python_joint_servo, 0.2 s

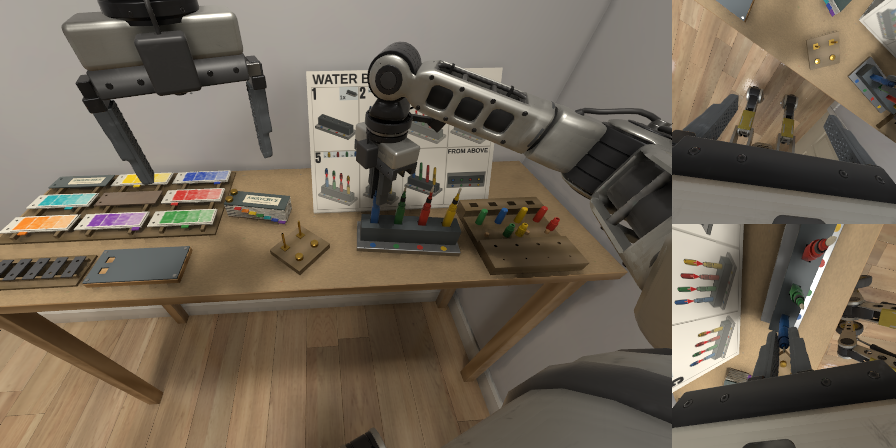R joints 70 53 -63 101 80 -103 129, 451 -271 121, 0 0 -100, -100 -7 0, 14. L joints 109 10 -80 84 108 -104 79, 403 -15 292, 0 0 -100, 0 -100 0, 110. Torso joints 371. Camera 114 -33 447, 65 -29 -71, -41 -91 0
right.servo_j([1.222, 0.929, -1.092, 1.757, 1.400, -1.799, 2.256])
right.gripper.move(0.014)
left.servo_j([1.895, 0.169, -1.392, 1.475, 1.877, -1.824, 1.375])
left.gripper.move(0.110)
torso.move(0.371)

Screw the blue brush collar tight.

right.servo_j([1.196, 0.921, -1.060, 1.755, 1.385, -1.813, 2.696])
right.gripper.move(0.009)
left.servo_j([1.895, 0.169, -1.392, 1.474, 1.877, -1.824, 1.374])
